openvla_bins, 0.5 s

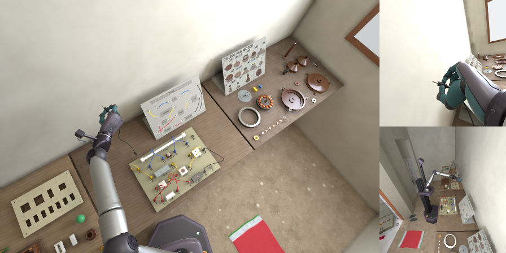R -372 -79 927, -44 -57 69, 77 -64 -3, 1, tips 18 34 106, 19 55 108, 7 45 63, -10 43 56, -22 42 51. Base. Camera 1323, 9 -40 -91

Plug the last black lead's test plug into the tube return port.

153 140 81 178 169 119 0 128 131 125 129 124 125 128 128 128 128 128 128 128 128 128 128 128 128
